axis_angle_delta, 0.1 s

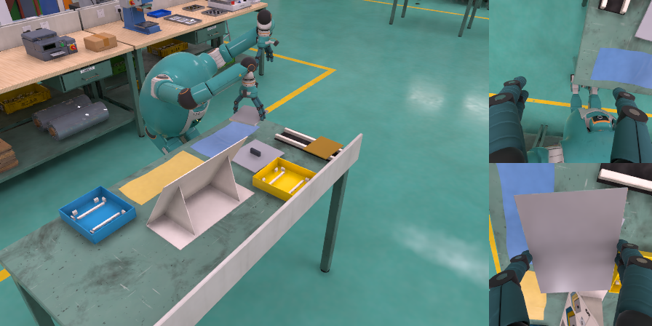R 563 -172 192, 0 0 -100, 99 11 0, 124, tips 0 -66 146, 12 75 146, -12 75 146. L 439 176 302, 0 0 -100, 0 -100 0, 126, tips 0 75 145, 12 -74 147, -12 -74 147. Base. Camera 1424 -1571 1052, -44 69 -57, 85 53 0

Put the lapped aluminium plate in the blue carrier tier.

right position: -0.1 0.0 0.2; rotation: 0.60 -0.80 0.03 0.1; gripper: 10.9; thumb: 0.0 3.7 0.1; index: 0.0 -3.1 0.7; middle: 0.0 -2.3 0.6
left position: 0.0 -0.1 0.0
base: 0.1 -3.4 -1.0
